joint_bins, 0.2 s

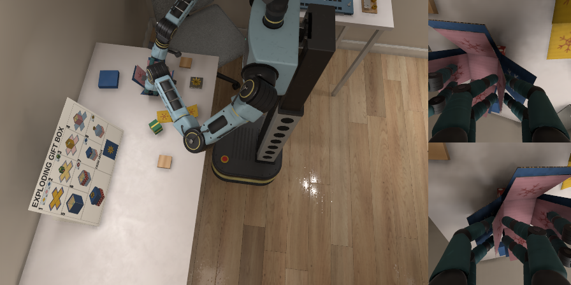R joints 66 34 -87 99 55 -65 -20, 512 -63 889, 32 19 -93, -3 98 19, 7, tips 19 -11 131, 19 11 131, -19 11 130, -19 -11 131. L joints 39 26 -55 99 -141 79 150, 510 46 890, 32 -24 -92, -5 96 -27, 4, tips 18 11 131, 19 -10 130, -19 -11 130, -19 9 131. Torso joints 753. Base. Camera 165 760 2118, 3 -37 -93, -99 -13 2

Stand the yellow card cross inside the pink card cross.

129 131 129 131 130 127 127 15 128 128 128 128 128 128 128 129 128 128 127 128 128 130 130 130 130 129 127 16 128 129 128 128 127 128 128 127 129 128 128 128 128 128 128 128
